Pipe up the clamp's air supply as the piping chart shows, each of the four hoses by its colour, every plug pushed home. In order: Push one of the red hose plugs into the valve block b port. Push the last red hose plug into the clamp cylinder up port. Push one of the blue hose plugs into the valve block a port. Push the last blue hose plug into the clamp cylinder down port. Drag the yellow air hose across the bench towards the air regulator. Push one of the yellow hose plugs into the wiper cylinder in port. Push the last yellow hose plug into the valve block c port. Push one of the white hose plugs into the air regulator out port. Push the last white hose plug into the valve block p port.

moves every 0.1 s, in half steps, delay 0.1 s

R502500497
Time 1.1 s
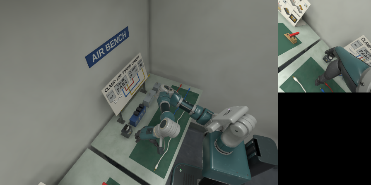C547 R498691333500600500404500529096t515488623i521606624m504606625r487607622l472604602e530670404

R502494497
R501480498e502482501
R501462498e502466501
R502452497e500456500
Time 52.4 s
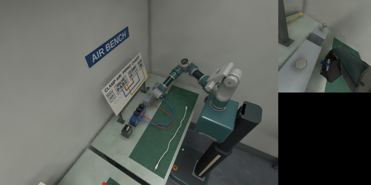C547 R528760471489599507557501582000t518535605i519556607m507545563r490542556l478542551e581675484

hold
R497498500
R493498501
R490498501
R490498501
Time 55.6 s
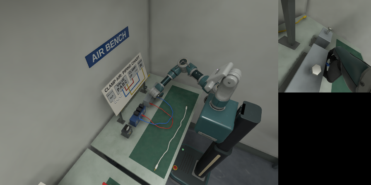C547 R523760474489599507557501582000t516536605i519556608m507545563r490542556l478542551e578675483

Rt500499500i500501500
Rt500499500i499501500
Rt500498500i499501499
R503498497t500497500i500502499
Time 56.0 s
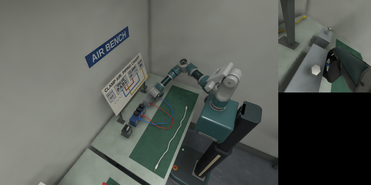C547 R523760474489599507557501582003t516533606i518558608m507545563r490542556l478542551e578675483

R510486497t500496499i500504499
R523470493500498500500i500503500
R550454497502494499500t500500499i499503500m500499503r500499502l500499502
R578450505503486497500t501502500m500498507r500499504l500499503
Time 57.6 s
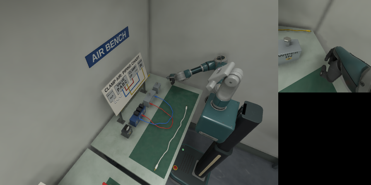C547 R558746514491599509478490597007t517531606i518564608m506543574r490540566l479539559e648676487

R428504585506458498500
R422506579506460498500e435484519
R415508577506472500500e413482521
R411508578504482502500
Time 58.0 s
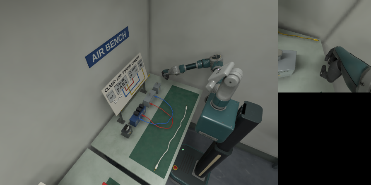C547 R543748532491599509451487586007t517531606i518564608m506543574r490540566l479539559e635673490

R408514577
R407516579
R409522572
R416528565
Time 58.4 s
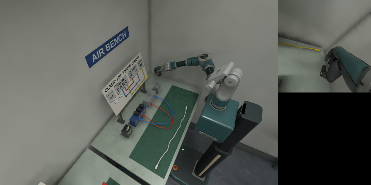C547 R525752549490599509446487583007t517531606i518564608m506543574r490540566l479539559e610675492

R433532551
R450534534
R470530517
R483522504
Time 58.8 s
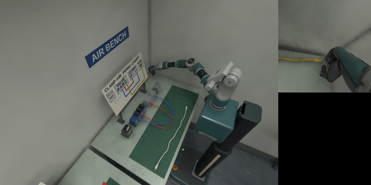C547 R513759560490599509446487583007t517531606i518564608m506543574r490540566l479539559e593684489

R492510499
hold
hold
hold
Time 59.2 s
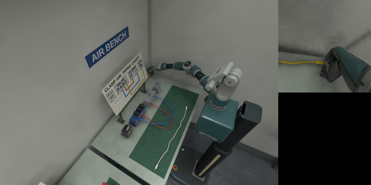C547 R512761561490599510446486583007t517531606i518564608m506543574r490540566l479539559e591686488

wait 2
R502496493
hold
R502496493
R502496493
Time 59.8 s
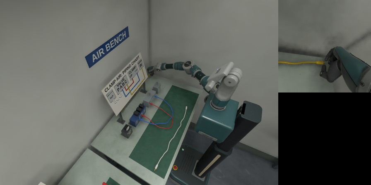C547 R512761561489599510446486583007t517531606i518564608m506543574r490540566l479539559e591685488

hold
hold
R497506497500498500500
R492516499
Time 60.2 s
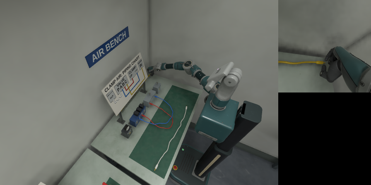C547 R512761561489599510446486583007t517531606i518564608m506543574r490540566l479539559e591686488

R492526499500496500500
R492526499
R499522498
R499514496
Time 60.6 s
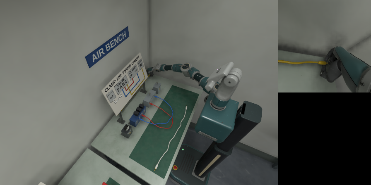C547 R509767562489599509444487582007t517531606i518564608m506543574r490540566l479539559e586692485

hold
R502500493
Rt500499500
Rt500504500i500495500
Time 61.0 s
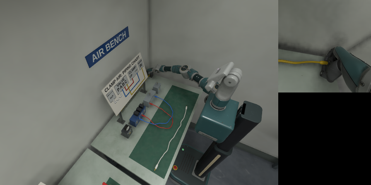C547 R509768562489599509445486582006t517532606i518564608m506543574r490540566l479539559e585693484

Rt500504501
Ri500495500
Rt501501499i501497498r500500499
Rt502508495i502490494m500500498r500500497l500501498
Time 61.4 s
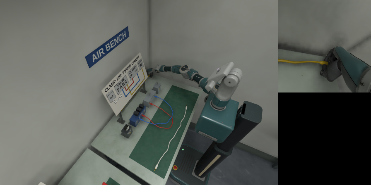C547 R509768562489599509445486582002t517535606i518560608m506543574r490540566l479539559e585693484

Rt503516490i504484489m500500497l501500497
Rt502517490i503483489m500500497r500500497l501500497
Rt501518490i504482489m500500497r500500497l501501498
Rt501517491m500500497r500500497l500500498
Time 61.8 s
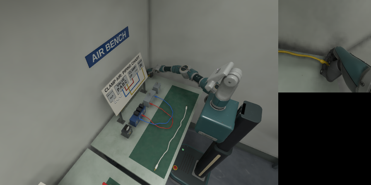C547 R509768562489599509444487582000t519537604i519558607m506544571r490540563l479539556e585693484

Rm500500497r500500497l500500498
Rm500500497r500501497l500500498
hold
Rm500500497r500501497l500501498
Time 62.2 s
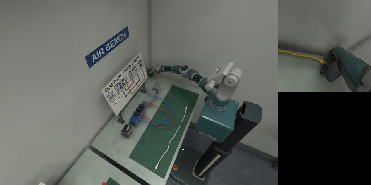C547 R509768562489599509445486582000t519537605i518558607m506544566r490541558l479540553e585693484

hold
hold
Rm500501498r500501499l500501499
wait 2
R504496492r500501499
hold
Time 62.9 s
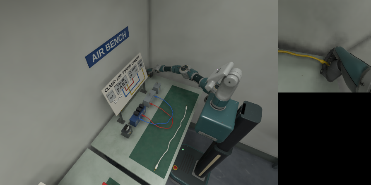C547 R509768562489599509445486582000t519537605i518558607m506545563r490542556l478541551e586693485

hold
hold
R504484489
R506468485
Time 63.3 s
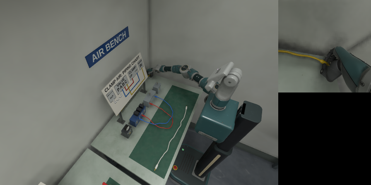C547 R509768561489599509444486582000t519537605i518558607m506545563r490542556l478541551e587692485

R512438477
R517416467
R523392465
R526380465e561420514
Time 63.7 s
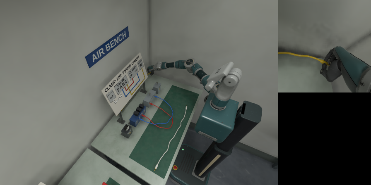C547 R512752557489599510445486582000t519537605i518558607m506545563r490542556l478541551e598677490

R525372468502500496500e555426506
R524370469502500493500
R525372474504502489500
R525372477505502488500
